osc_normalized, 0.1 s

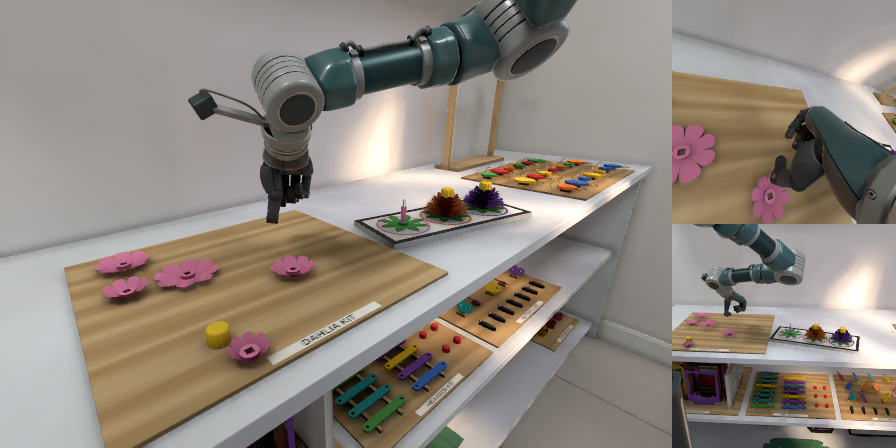R 489 -219 74, 9 9 -99, 64 -77 -1, 17, tips 17 24 107, 17 70 107, 6 44 75, -10 40 66, -21 39 59. Base. Camera 100 158 261, 54 -77 -35, -82 -57 -2

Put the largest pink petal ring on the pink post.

[0.057, 0.107, -0.014, 0.000, -0.005, 0.047, 0.65, 0.000, 0.000, 0.000, 0.000, 0.000, 0.000, 0.000, 0.000, 0.000, 0.000, 0.000, 0.000, 0.000, 0.000, 0.000, 0.000, 0.000, 0.000]
